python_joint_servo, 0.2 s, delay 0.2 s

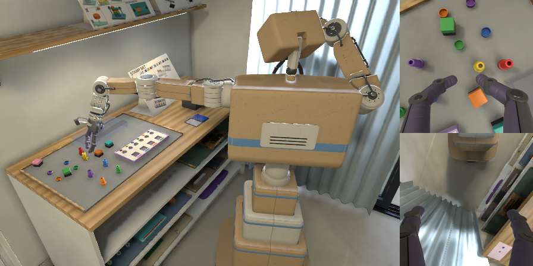R joints 139 -14 -121 57 -84 60 62, 407 -51 1080, 0 0 -100, 0 100 0, 126, tips 0 -74 146, 0 74 147. L joints 89 72 91 29 70 11 29, -1 860 860, -30 29 -91, 74 67 -3, 28, tips 0 23 146, 0 -22 146. Torso joints 434. Base. Camera -966 190 1600, 83 13 -54, 14 -99 -2
right.servo_j([2.422, -0.251, -2.107, 1.001, -1.472, 1.044, 1.075])
right.gripper.move(0.126)
right.move_thumb(0.000, -0.074, 0.146)
right.move_index(0.000, 0.074, 0.147)
left.servo_j([1.551, 1.265, 1.584, 0.515, 1.217, 0.193, 0.498])
left.gripper.move(0.028)
left.move_thumb(0.000, 0.023, 0.146)
left.move_index(0.000, -0.022, 0.146)
torso.move(0.434)
base.move(0.000, 0.000, 0.000)

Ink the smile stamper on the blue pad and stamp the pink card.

right.servo_j([2.419, -0.247, -2.098, 1.006, -1.474, 1.035, 1.080])
left.servo_j([1.532, 1.121, 1.597, 0.720, 1.226, 0.305, 0.699])
left.gripper.move(0.030)
torso.move(0.435)
